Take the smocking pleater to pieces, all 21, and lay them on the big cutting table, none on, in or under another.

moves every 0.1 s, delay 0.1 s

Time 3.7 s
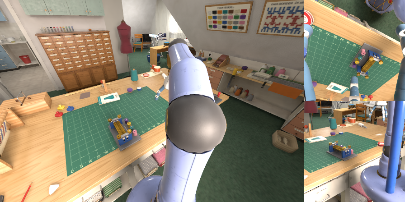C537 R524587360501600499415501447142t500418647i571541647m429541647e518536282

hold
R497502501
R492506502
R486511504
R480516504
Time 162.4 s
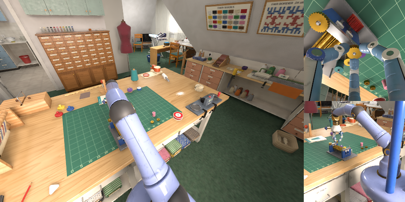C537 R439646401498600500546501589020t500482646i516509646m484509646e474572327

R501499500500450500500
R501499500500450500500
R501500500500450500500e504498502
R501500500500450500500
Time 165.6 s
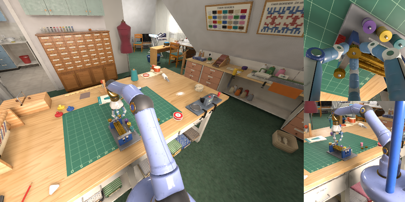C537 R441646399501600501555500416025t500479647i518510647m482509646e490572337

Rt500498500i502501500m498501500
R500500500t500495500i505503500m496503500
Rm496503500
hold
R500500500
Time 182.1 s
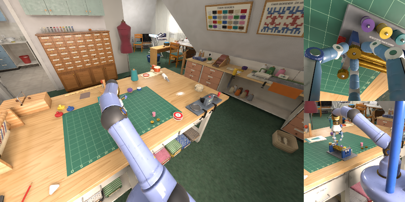C537 R441646399501600501545500411025t500481647i518511646m482511647e465576323

R500500499i496497500m500500499
Rt500503499i497498499m504498498
Rt500510497i492495496m509494496
Rt500512495i490494494m512492494
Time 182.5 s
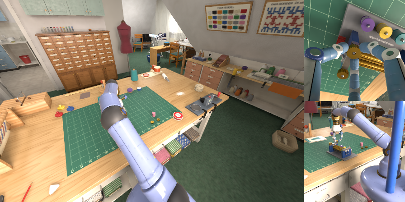C537 R441646399501600501545500411021t500481647i516509647m484510646e465576323

Ri490494494
R500499500500496500500
R500499500500489500500t500510496
R500499500500479500500i490493495
R500499500500470500500
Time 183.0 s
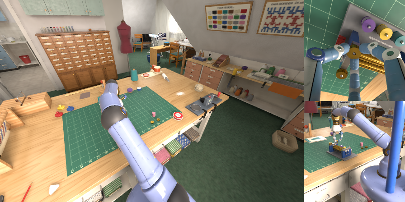C537 R441646399501600501555500416020t500482646i515510646m484510646e466576323

R500499500500462500500e502499501
R500499500500455500500t500511495i489491493m512492494
R500499500500452500500t500513495i488490493m514491493
R500499500500450500500t500514494i486489492m515490492
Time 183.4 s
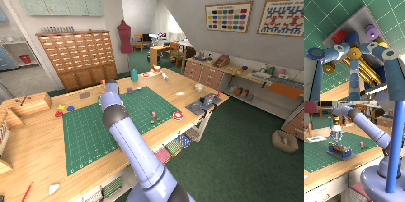C537 R441646400501600501588500453020t500482646i515510646m484510646e467575323

R500499500500450500500
R500499500500450500500
R500499500500450500500i487489491
R500499500500450500500
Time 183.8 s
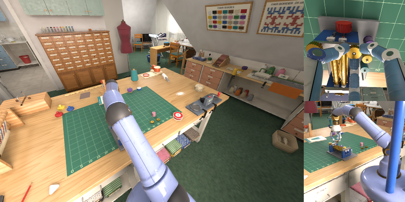C537 R440646401499600501594500534020t500482647i515510646m484510646e471573325

R501499500500450500500
R501499499500450500500
R501498499499450500500
R501498500499450500500
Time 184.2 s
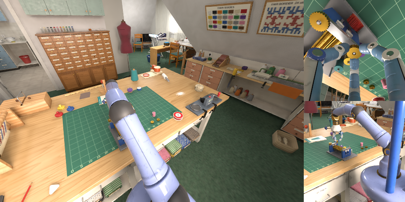C537 R439646401499600501546500589020t500482647i515510646m484510646e474572327

R501498500500450500500
R501498500500450500500
R501499500500450500500i487488491m513489492
R500499500500451501500
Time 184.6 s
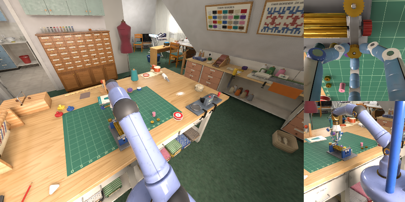C537 R439645401499600499473501596020t500482647i515509646m485510646e477571328

R500498499500451500500
R500498499500450500500
R500498499500450500500
R501498500500450500500
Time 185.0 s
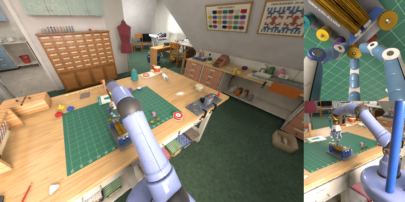C537 R438645399500600499415500553020t500482647i515509646m484509646e480570330

R500498500500450500500
R501498500500450500500
R501498500500451500500
R500498500500450500500
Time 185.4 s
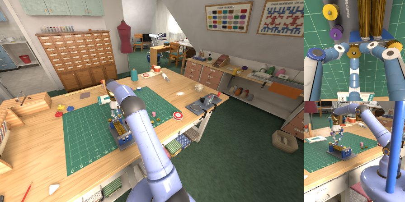C537 R438645399501600499400501491020t500482647i516509646m484509646e483571331

R500498500500449500500
R500498500500450500500
R500498500500451500500
R500498500500450500500t500514493i487488492m512488492
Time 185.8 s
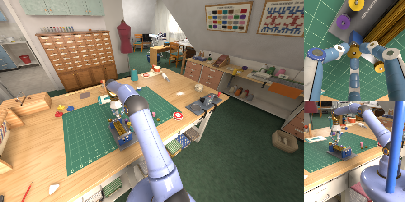C537 R439645398502600500440501420020t500482647i516509646m485509646e486571334

R500498500500450500500
R500498500500450500500e504501502
R500498500500453500500
R500498500500458500500
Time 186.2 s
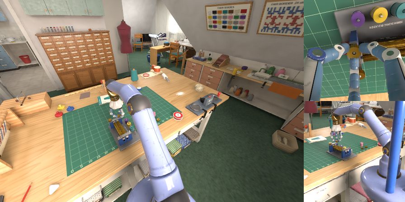C537 R440645398502600501509501400020t500482647i516509646m484509646e488572335

R500498500500466501500
R500498500500474500500
R500500500500484500500
hold
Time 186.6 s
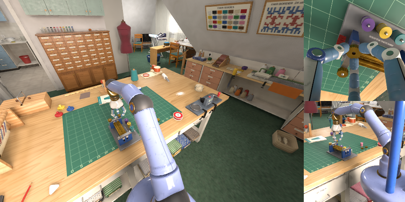C537 R441645399501600502553501415020t500482647i515508646m484509646e490572336

hold
Rt500513494i490490494m510491495
Rt500511495i493492495m507493496
R500499500
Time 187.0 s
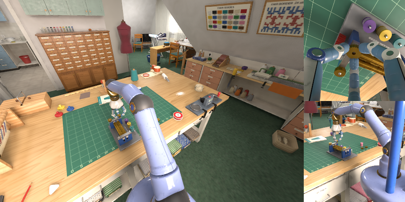C537 R441645399501600502555501417020t500481647i515509646m484509646e490572336

R500497500t500512494
R500496500
R500495500
R500495500
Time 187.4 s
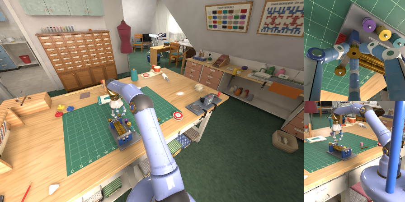C537 R441644399501600502555501416020t500482647i516509646m484509646e490572336

R501494500
R501492500
R500491500
R500492500
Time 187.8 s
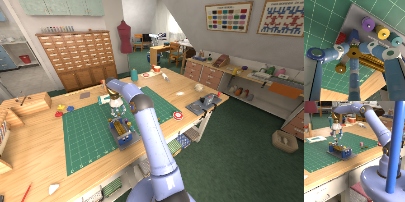C537 R441641399501600502555501416020t500482646i516509646m484509646e490571336

R500493500500502500500
R501493500500505500500
R501492500500508500500
R503494500500510500500
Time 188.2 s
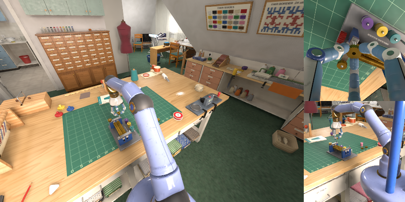C537 R441638399501600502551501414020t500482646i516509646m484509646e490571335

R506497500500512500500
R509499501499514500500
R511500501499515500500
R513500501500517499500
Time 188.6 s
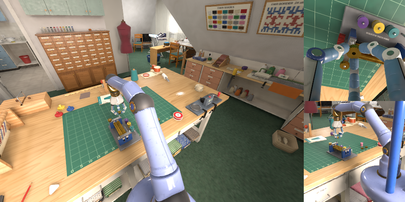C537 R444637399501600501534500406020t500482646i516509646m484509646e491569335

R514500500500518499500
R513500500500519500500t500513494i492491495m508491495
R513501501500519500500t500515493i491490494m510490494
R514501501500519500500i489489493m511489493
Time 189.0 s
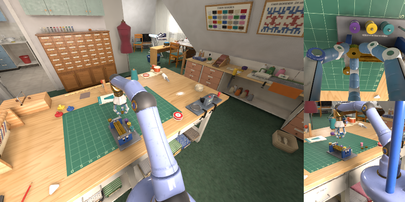C537 R449637399502600501507501400020t500482646i516509646m484509646e494566333

R513501501500519500500i488488493m512488493
R513501501500518500500
R512501501500518500500
R513500501500519500500t500513494i491490495m509491495
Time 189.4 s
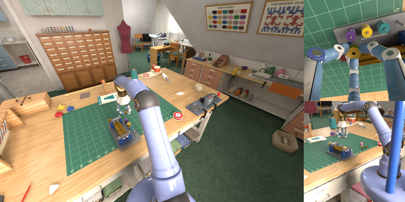C537 R454638399501600500479501402020t500481647i515508646m484508646e496564331

R513501501500519500500t500512494i493491495m508492495
R513500501500519500500t500513494i491490494m510491494
R513501501500519500500t500515493i490489493m511489493
R513501501500519500500t500514493i491490494m509491494
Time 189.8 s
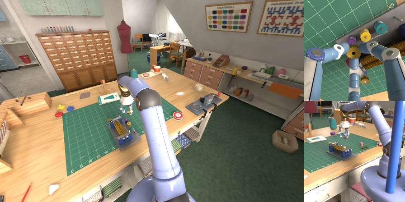C537 R459638400501600500452501412020t500481647i516508646m484508646e498562330

R513501500499519499500t500512494i493492495m507492495
R513500500500519499500
R514500500500518500500t500514494i491491495m509491495
R514501499500518500500t500516493i490489494m511490494
